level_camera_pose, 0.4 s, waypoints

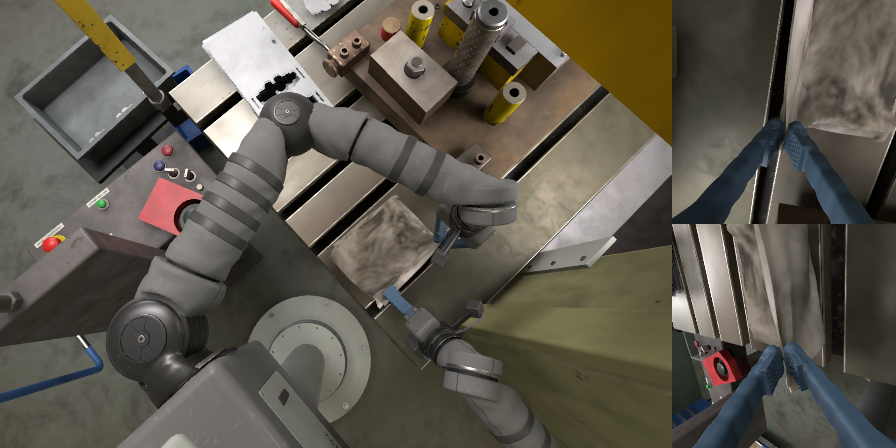R 122 844 5, -38 78 50, 58 62 -53, 2. L 237 842 127, -1 100 -9, -68 6 73, 3. Camera 947, 0 98 19, 100 0 0
R530711251462578550558562447002 L559710282499600491432506573003

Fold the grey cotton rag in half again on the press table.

R539726242481592534573536442005 L569726272499599484432511573005
